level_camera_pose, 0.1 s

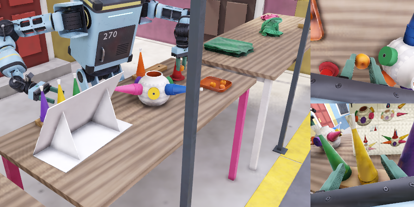R -476 694 1401, 95 21 -24, -25 2 -97, 84. L 143 637 1647, -2 100 1, -79 -1 -61, 31. Base. Camera 797, 0 46 89, 100 0 0
R381674600595521476475502403084 L536659662498600501421499439031 B500500500

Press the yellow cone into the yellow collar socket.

L526655655498600501421499439029
